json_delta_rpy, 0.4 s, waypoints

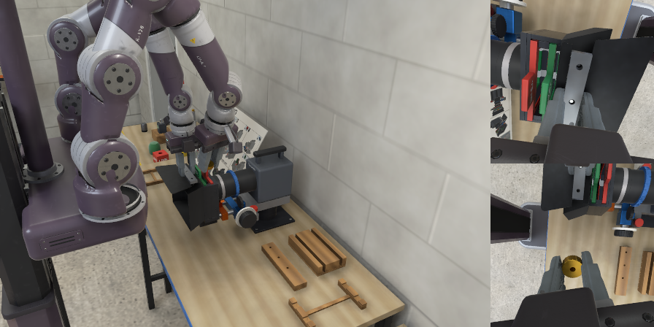R 314 -78 346, -9 33 -94, 97 26 0, 25. L 309 93 244, 1 -1 -100, -100 1 -1, 22. Base. Camera -12 -923 823, 40 79 -47, 89 -45 1

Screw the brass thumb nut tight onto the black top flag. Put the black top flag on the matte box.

{"right": {"position": {"x": 0.1, "y": -0.1, "z": 0.1}, "rotation": {"roll": -0.1, "pitch": 0.0, "yaw": -0.1}, "grip": 0.16}, "left": {"position": {"x": 0.2, "y": -0.3, "z": -11.3}, "rotation": {"roll": 0.0, "pitch": 0.1, "yaw": 0.0}, "grip": 0.11}, "base": {"forward": 0.0, "left": 0.1, "turn_left": 0.0}}
